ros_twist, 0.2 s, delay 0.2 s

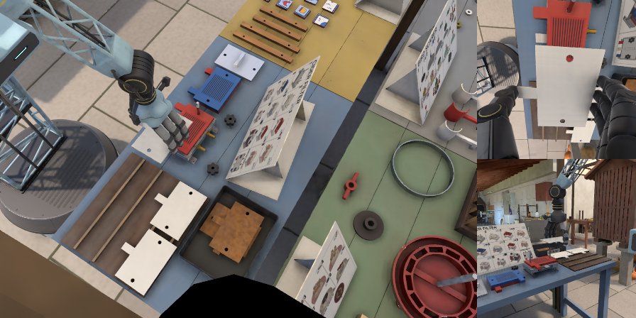R 656 142 188, 2 -1 -100, 100 -8 2, 142, tips 0 -84 177, 30 81 179, 0 81 179, -30 81 179. Base. Camera 1105 -264 1222, -16 38 -91, 89 45 3

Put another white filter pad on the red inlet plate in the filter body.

twist: {linear: {x: 0.027, y: 0.167, z: -0.063}, angular: {x: -0.02, y: 0.01, z: 0.04}}
gripper: {position: 0.127}
thumb: {thumb_x: 0.000, thumb_y: 0.000, thumb_z: 0.000}
index: {index_x: 0.000, index_y: 0.000, index_z: 0.000}
middle: {middle_x: 0.000, middle_y: 0.000, middle_z: 0.000}
ring: {ring_x: 0.000, ring_y: 0.000, ring_z: 0.000}
cmd_vel: {linear: {x: 0.000, y: 0.000}, angular: {z: 0.00}}
